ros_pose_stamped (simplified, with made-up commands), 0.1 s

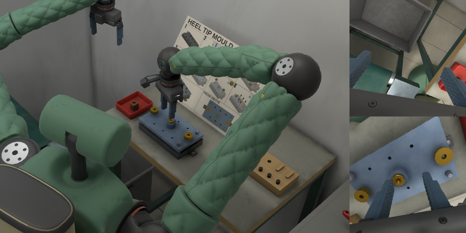R 574 63 107, -1 -1 -100, 49 87 -1, 46. L 719 439 183, 1 0 -100, 0 -100 0, 110. Camera -594 -631 1283, 65 37 -66, 54 -84 6
right_pose: {position: {x: 0.5742, y: 0.0628, z: 0.1071}, orientation: {x: -0.251, y: -0.968, z: 0.003, w: 0.002}}
right_gripper: {position: 0.0459}
left_pose: {position: {x: 0.7193, y: 0.4386, z: 0.1829}, orientation: {x: 1.000, y: 0.000, z: 0.003, w: 0.000}}
left_gripper: {position: 0.1100}

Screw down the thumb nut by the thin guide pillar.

right_pose: {position: {x: 0.5705, y: 0.0480, z: 0.1063}, orientation: {x: -0.170, y: -0.985, z: 0.003, w: 0.004}}
left_pose: {position: {x: 0.7192, y: 0.4388, z: 0.1829}, orientation: {x: 1.000, y: 0.000, z: 0.003, w: 0.000}}
